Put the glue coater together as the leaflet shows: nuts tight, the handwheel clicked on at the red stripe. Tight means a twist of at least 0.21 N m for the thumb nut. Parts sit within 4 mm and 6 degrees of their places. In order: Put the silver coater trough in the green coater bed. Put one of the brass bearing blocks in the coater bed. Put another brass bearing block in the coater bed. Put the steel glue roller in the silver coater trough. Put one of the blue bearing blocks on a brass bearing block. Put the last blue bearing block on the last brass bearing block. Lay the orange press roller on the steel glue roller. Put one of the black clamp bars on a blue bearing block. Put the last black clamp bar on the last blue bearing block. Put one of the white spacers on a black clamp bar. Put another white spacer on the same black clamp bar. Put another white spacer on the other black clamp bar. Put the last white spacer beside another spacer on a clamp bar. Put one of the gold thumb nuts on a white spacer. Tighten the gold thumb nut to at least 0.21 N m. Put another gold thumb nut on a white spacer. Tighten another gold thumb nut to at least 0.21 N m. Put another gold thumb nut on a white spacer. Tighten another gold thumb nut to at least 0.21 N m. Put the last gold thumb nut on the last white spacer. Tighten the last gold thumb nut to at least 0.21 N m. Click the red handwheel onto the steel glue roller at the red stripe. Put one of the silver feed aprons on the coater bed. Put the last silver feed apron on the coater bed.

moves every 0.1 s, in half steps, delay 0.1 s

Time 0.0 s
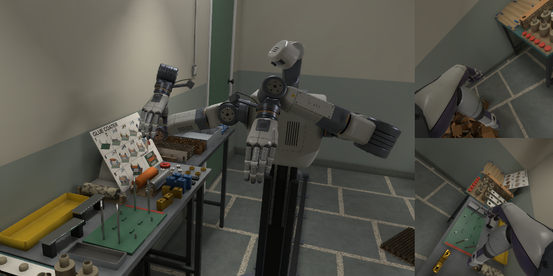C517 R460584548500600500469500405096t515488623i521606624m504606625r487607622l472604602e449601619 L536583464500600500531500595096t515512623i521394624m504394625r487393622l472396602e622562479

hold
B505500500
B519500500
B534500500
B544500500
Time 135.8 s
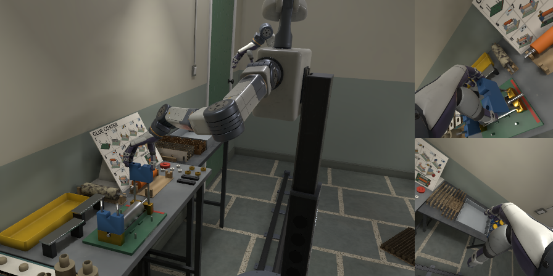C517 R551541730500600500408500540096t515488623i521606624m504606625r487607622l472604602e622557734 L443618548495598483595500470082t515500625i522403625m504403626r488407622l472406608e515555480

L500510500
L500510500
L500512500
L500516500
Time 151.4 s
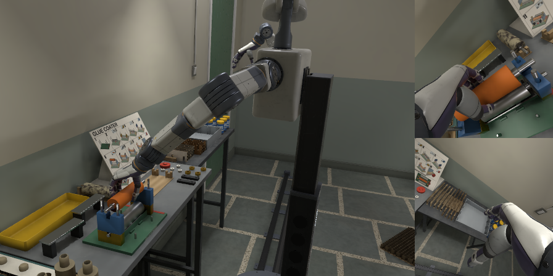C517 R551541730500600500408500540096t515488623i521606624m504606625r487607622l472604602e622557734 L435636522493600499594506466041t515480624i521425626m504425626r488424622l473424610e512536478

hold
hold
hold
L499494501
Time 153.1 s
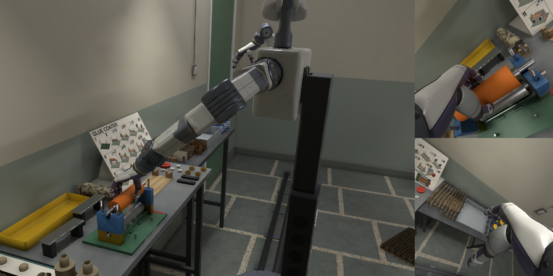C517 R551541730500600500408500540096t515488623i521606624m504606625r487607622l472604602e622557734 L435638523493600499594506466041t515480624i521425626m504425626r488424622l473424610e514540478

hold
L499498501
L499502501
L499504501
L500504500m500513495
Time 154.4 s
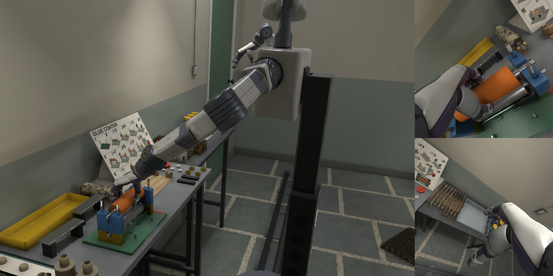C517 R551541730500600500408500540096t515488623i521606624m504606625r487607622l472604602e622557734 L435643523493600499594506466037t515479624i521427626m504427625r488426621l473424610e516546478

hold
L500502500
L500504500
L500496500
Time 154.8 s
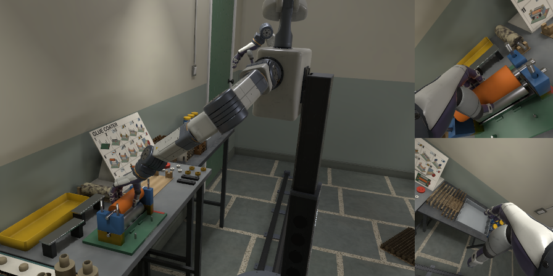C517 R551541730500600500408500540096t515488623i521606624m504606625r487607622l472604602e622557734 L435643523493600499594506466037t515480624i522428626m504427625r487426621l473424610e516547478

hold
L500498500
hold
hold
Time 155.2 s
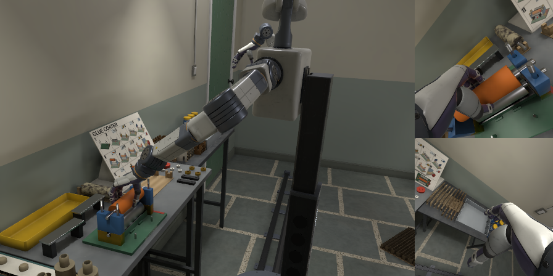C517 R551541730500600500408500540096t515488623i521606624m504606625r487607622l472604602e622557734 L435643523493600499594506466037t515479624i522427626m504427625r487426621l473424610e516546478

hold
L500500500t501472492i499514497m500510497r500502500
Lt500489498i500505499m500504499r500501500
Lt500501500i500499500m500499500r500499500l500499500
Lt500503500i500497500m500497500r500497500l500497500
Lt500504500i500496500m500495500r500495500l500494500
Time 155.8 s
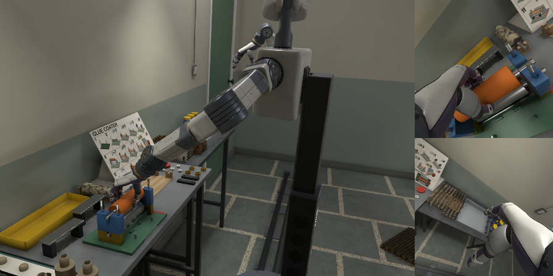C517 R551541730500600500408500540096t515488623i521606624m504606625r487607622l472604602e622557734 L435643523493600499594506466042t516482625i521425626m504425625r487425621l473423610e516546478

Lt500515499i500485499m500485500r500486500l500489500
Lt500526499i500476499m500475500r500481500l500481496
Lt500523499i500476499m500475501r500478500l500482494
Lt500516498m500483500l500486494
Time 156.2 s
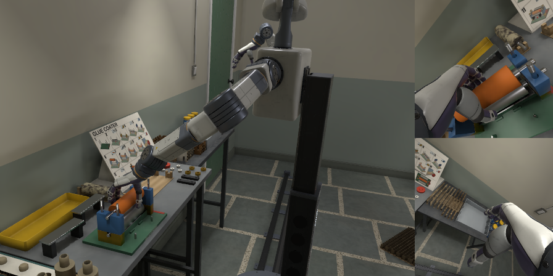C517 R551541730500600500408500540096t515488623i521606624m504606625r487607622l472604602e622557734 L435643523493600499594506466089t515506624i522401625m504401626r487404622l473404606e516546478

Lr500492500l499492496
Li500497499r500494500
Lr500496500
hold
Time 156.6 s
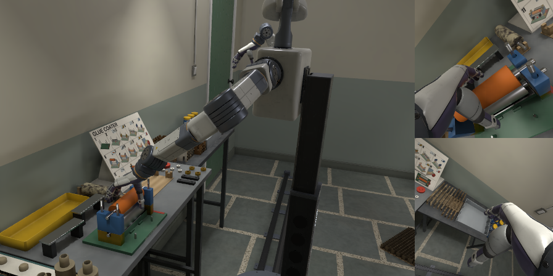C517 R551541730500600500408500540096t515488623i521606624m504606625r487607622l472604602e622557734 L435643523493600499594506466096t515512623i522394624m504394625r487393622l472396602e516546478

hold
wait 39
L500490500
L500476500500498500500
L500460500
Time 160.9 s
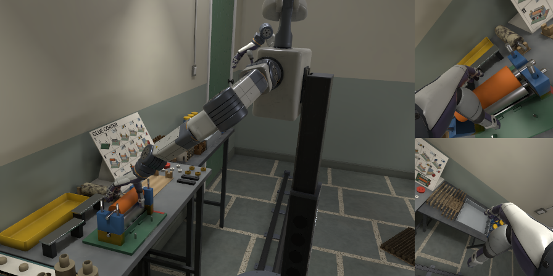C517 R551541730500600500408500540096t515488623i521606624m504606625r487607622l472604602e622557734 L435640522493600499594506467096t515512623i522394624m504394625r487393622l472396602e515544478

L503450503
L501434510501500499500
L504426521
L518434544
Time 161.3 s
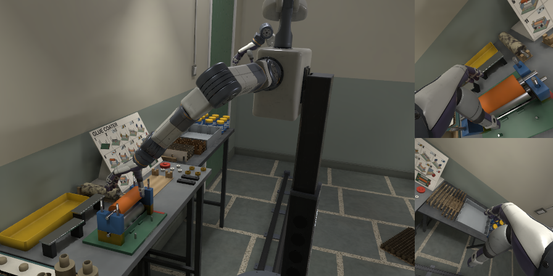C517 R551541730500600500408500540096t515488623i521606624m504606625r487607622l472604602e622557734 L435627525493600500594506467096t515512623i522394624m504394625r487393622l472396602e509524480

L535454567500500497500
L544474583
L546490590
L543502592
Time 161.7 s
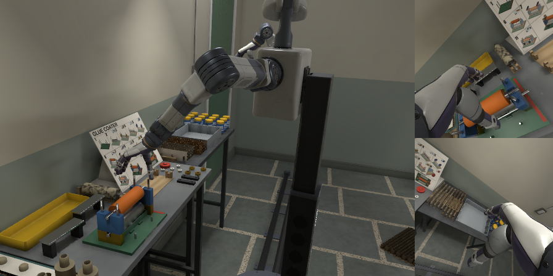C517 R551541730500600500408500540096t515488623i521606624m504606625r487607622l472604602e622557734 L443621541494600499594505467096t515512623i522394624m504394625r487393622l472396602e509524480

L540506590501498499500e547662482
L540508587e544674502
L540508592501500499500e524654527
L543512595
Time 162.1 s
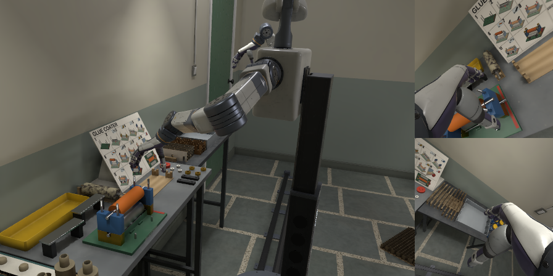C517 R551541730500600500408500540096t515488623i521606624m504606625r487607622l472604602e622557734 L452622560495600500595504468096t515512623i522394624m504394625r487393622l472396602e517557481

L543514595
L541520594500500497500
L541522594
L540524590
